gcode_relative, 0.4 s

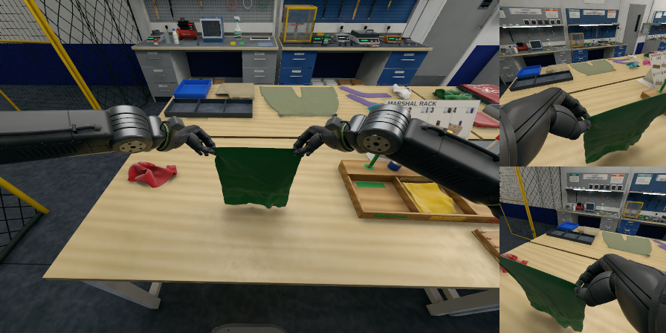R 514 -129 312, 0 59 -81, 100 -1 0, 0, tips 15 36 103, 17 48 105, 3 47 104, -10 44 102, -23 45 92. L 519 104 311, 0 -61 -79, -100 1 0, 0, tips 14 -38 102, 18 -48 105, 3 -47 104, -11 -43 102, -23 -45 92. Base. Head 0 45. Camera 137 0 635, 70 0 -71, 0 -100 0

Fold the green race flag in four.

T1 G91 G1 X-44.6 Y3.7 Z2.8 A-0.6 B-0.5 C-0.4 S0.0
T2 G91 G1 X-47.7 Y2.1 Z2.2 A2.0 B0.1 C0.0 S0.0
